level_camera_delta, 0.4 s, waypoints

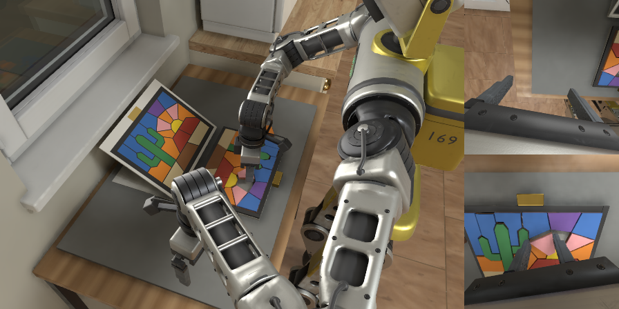R 53 788 640, 0 100 1, -12 1 -99, 44. L -56 669 333, -1 100 0, 50 0 87, 110. Base. Camera 839, 0 75 66, 100 0 0

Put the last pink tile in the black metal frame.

R500502500499500500496 L500500500 B499500500
